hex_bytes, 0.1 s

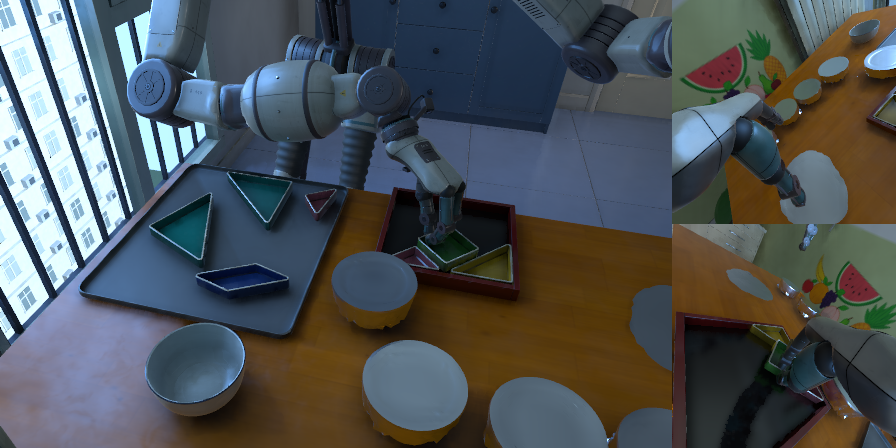R 184 549 691, 6 98 -16, 54 -17 -83, 0, tips 21 50 153, 30 68 154, 6 68 155. L 524 366 506, 0 100 0, 53 0 85, 119, tips 21 13 152, 30 -130 154, 6 -130 154. Camera 596, 1 62 79, 100 -2 0

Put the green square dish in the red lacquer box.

7FC808823800800800FFF800800800800800800800800800800800800800800800000800800800800800800800800800
